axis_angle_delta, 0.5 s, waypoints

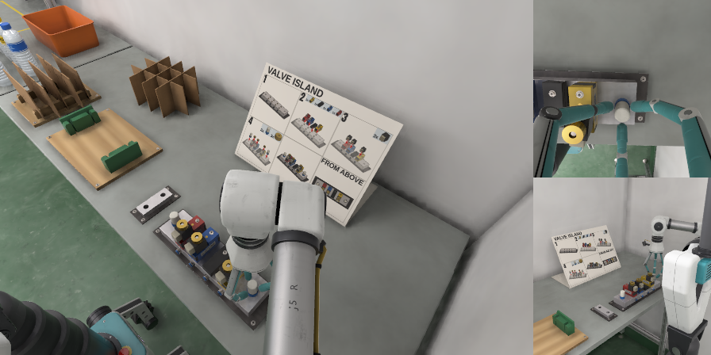R 391 -360 75, -1 -1 -100, -47 -88 1, 29, tips 0 -21 200, 18 10 200, -18 10 200. Base. Camera 215 -532 696, 51 42 -75, 65 -76 2

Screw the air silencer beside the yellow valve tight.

position: 0.1 0.0 0.1; rotation: -0.03 -0.03 1.00 10.0; gripper: 2.9; thumb: 0.0 0.0 0.0; index: 0.0 0.0 0.0; middle: 0.0 -0.1 0.0
base: 0.0 0.0 0.0
